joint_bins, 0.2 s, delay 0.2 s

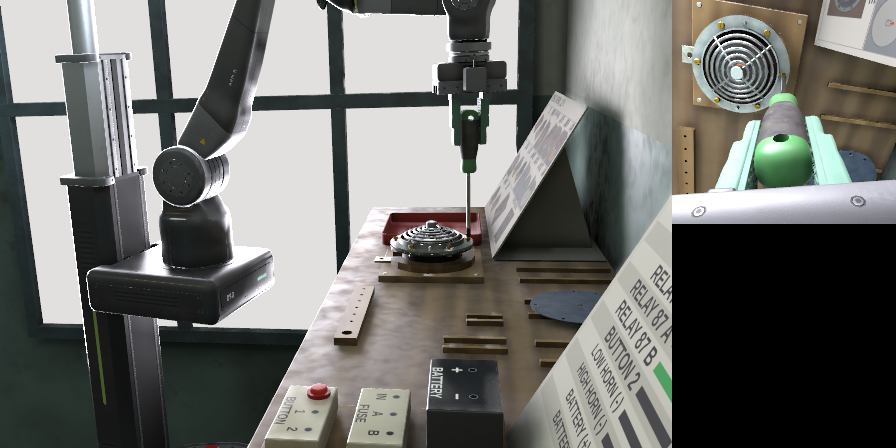R joints -2 35 59 0 86 -115, 626 -39 225, 0 1 -100, 89 45 0, 31. Torso joints 424. Base. Camera 893 -1253 378, -38 90 -23, 93 38 -4

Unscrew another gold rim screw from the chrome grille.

128 128 128 129 127 50 50 128 128 128 128
